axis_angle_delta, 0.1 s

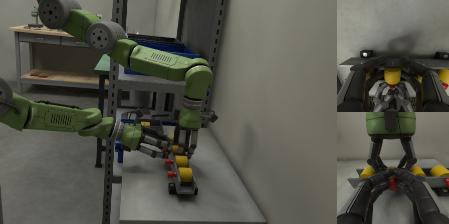R 507 -4 69, 96 2 -27, 2 -100 0, 0, tips 18 -3 145, 18 6 146, -18 12 145, -18 -14 145. L 559 -2 57, -5 0 -100, 2 -100 0, 29, tips 18 23 147, 18 -23 147, -18 -25 147, -18 24 147. Base. Camera 385 -844 472, 13 94 -32, 99 -10 11

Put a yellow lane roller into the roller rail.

right position: 0.7 0.1 0.2; rotation: 0.36 -0.91 -0.21 0.6; thumb: 0.0 3.0 -2.2; index: 0.0 -4.2 -3.4; middle: 0.0 -4.3 -3.1; ring: 0.0 4.5 -3.2
left position: 0.2 0.0 -0.2; thumb: 0.0 0.0 -0.1; index: 0.0 0.0 0.0; middle: 0.0 3.6 -1.6; ring: 0.0 -3.4 -1.5
